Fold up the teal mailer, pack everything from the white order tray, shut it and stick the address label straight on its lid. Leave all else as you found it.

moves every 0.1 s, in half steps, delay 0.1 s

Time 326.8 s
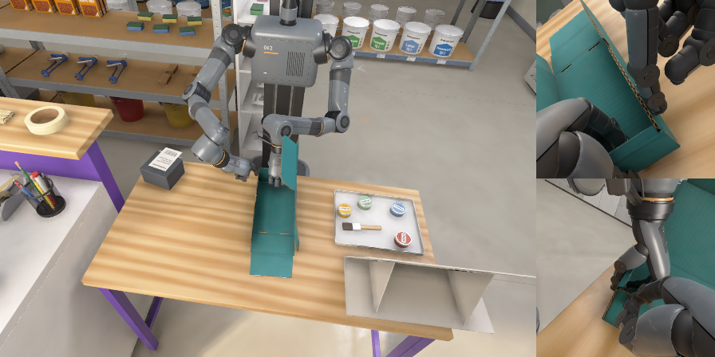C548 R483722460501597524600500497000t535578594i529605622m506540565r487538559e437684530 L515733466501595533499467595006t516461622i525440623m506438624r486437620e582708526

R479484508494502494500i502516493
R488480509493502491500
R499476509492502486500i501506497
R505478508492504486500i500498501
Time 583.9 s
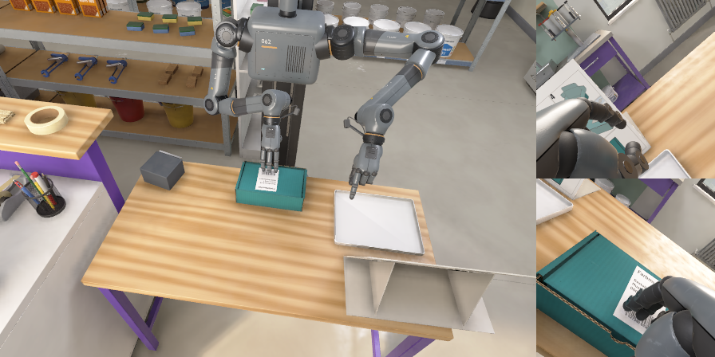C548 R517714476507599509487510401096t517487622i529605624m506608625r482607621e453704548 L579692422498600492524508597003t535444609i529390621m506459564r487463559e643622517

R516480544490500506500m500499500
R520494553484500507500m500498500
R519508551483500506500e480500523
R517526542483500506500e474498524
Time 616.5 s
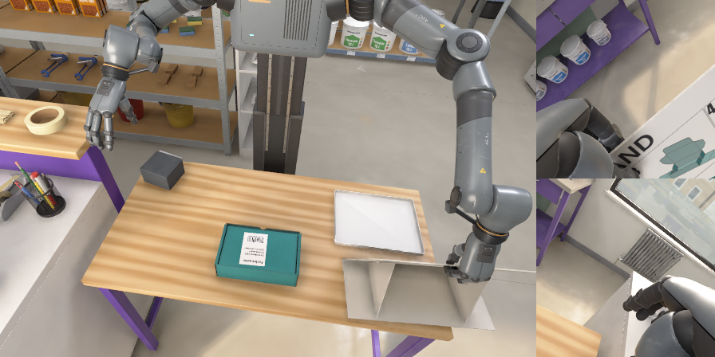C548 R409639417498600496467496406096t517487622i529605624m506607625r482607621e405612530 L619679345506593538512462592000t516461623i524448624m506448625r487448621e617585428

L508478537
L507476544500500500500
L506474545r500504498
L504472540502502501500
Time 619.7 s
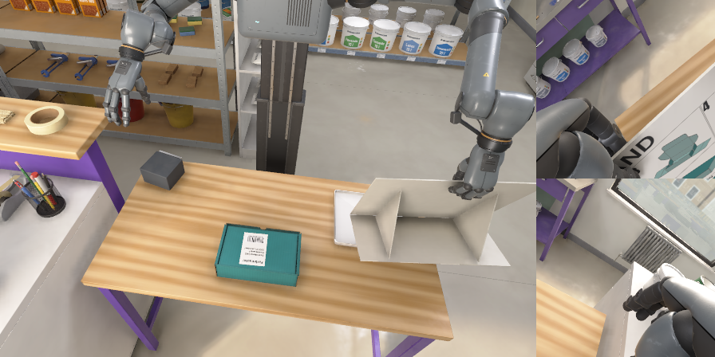C548 R413638445498600496467495406096t517487622i529605624m506607625r482607621e408612554 L625650388507593537515462591000t517461623i524447624m506449625r487450621e636564471

B471500500
B486500500
hold
hold
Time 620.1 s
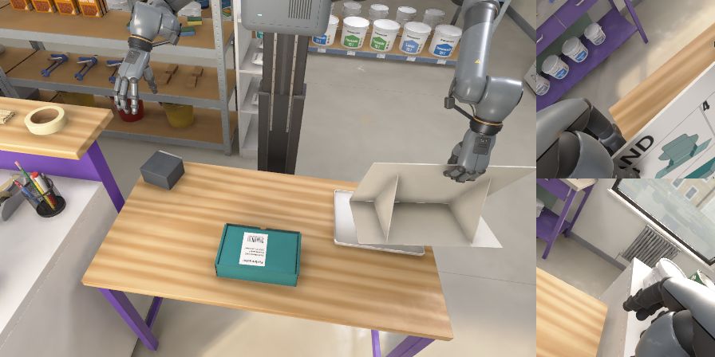C548 R415638455498600496467495406096t517487622i529605624m506607625r482607621e410612567 L627650398507593537515462591000t517461623i524447624m506449625r487450621e638564484

hold
hold
hold
hold
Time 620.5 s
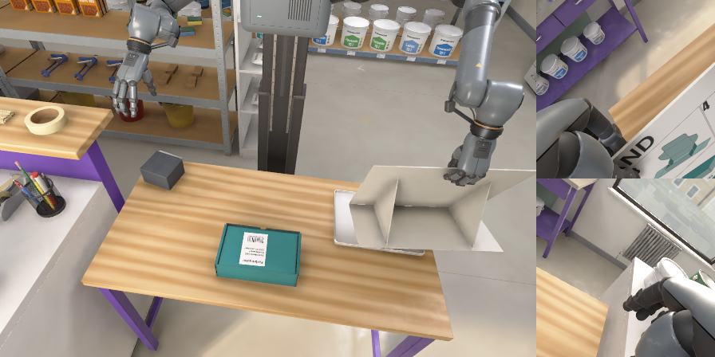C548 R415639454498600496467496406096t517487622i529605624m506607625r482607621e410612567 L627651396507592537515462591000t517461623i524447624m506449625r487450621e637564484

hold
hold
L471498510
L443496529
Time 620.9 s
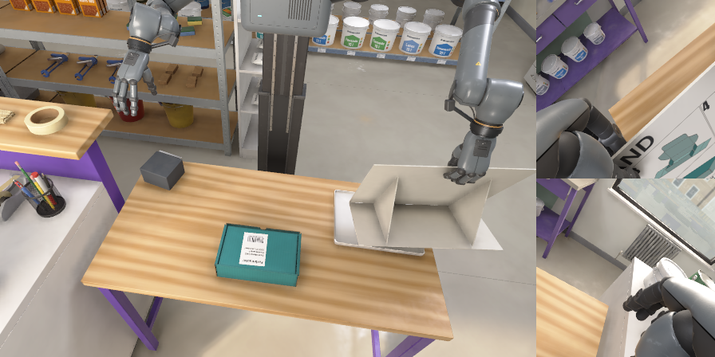C548 R415639454498600496467496406096t517487622i529605624m506607625r482607621e410612567 L626651397507593537515462591000t517461623i524447624m506449625r487450621e637564484

L435496539
L434496540
L436498537502502501500
L437498532
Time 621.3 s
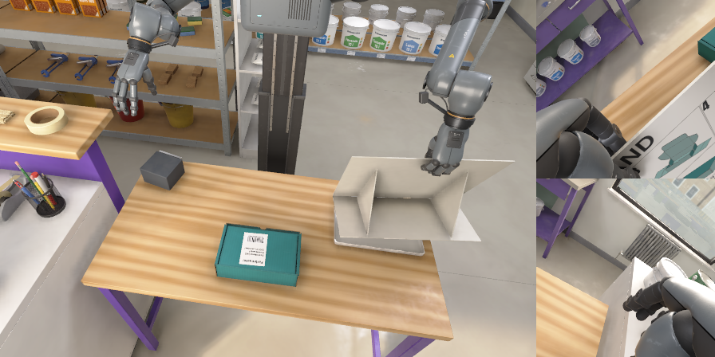C548 R415639455498600496467496406096t517487622i529605624m506607625r482607621e410612567 L612650405507593537515462591000t517461623i524447624m506449624r487450621e639561488

L436500530
L437500528
L436496530
L433494530
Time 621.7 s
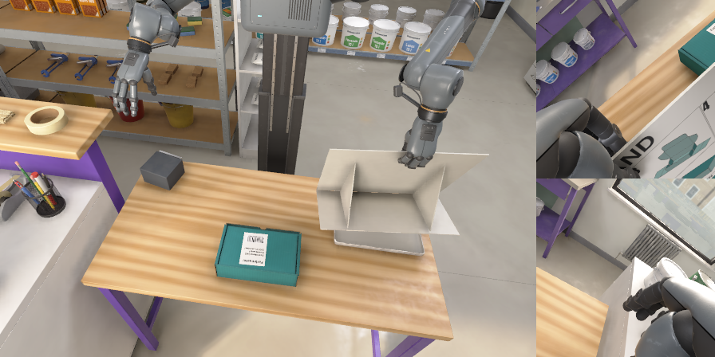C548 R415639454498600496467496406096t517487622i529605624m506607625r482607621e410612567 L598650411507592538516462591000t517461623i524447624m506449625r487450621e640561489

L432494529
L432496525502502501500
L433498523e491504481
L432498520
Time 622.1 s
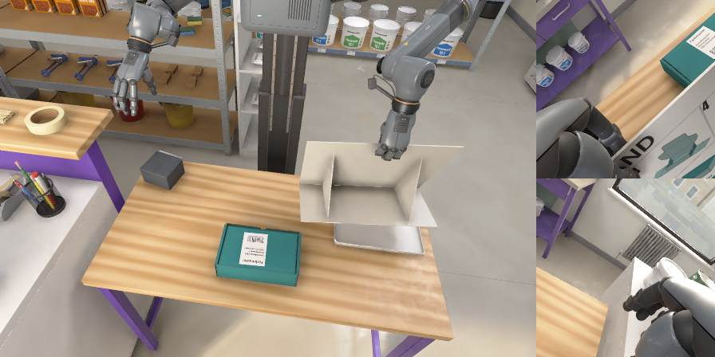C548 R415639454498600496467496406096t517487622i529605624m506607625r482607621e410612567 L583650418507592538517462591000t517461623i524447624m506449625r487450621e639562487

L432498520
L431500522
L431502522
L432502520500502500500
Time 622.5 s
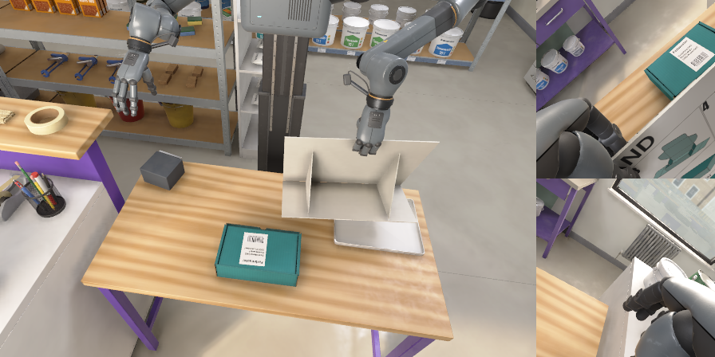C548 R415639454498600496467496406096t517487622i529605624m506607625r482607621e410613567 L568650422507592538517461591000t517461623i524447624m506449624r487450621e636564482

L432502520
L430502519
L430504519
L429504521
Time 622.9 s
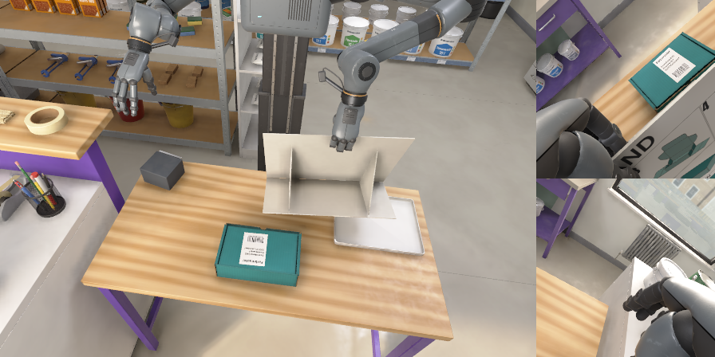C548 R415639454498600496467496406096t517487622i529605624m506607625r482607621e410613567 L553651426508592538517462591000t517461623i524447624m506449624r487450621e632569474

L428504523e461520456
L429504521500502500500t503470485i499518491
L432502518
L434502514
